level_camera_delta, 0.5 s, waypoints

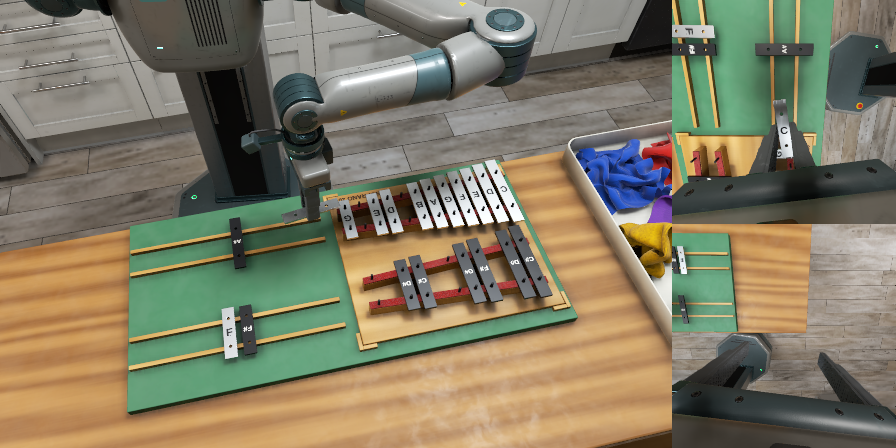R -659 586 577, 0 100 0, -100 0 -6, 128. L -74 827 618, -1 100 -1, -34 0 94, 21. Base. Camera 1727, -3 82 57, 100 3 0

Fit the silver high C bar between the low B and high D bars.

R500500500 L617501516501387500479 B500500500
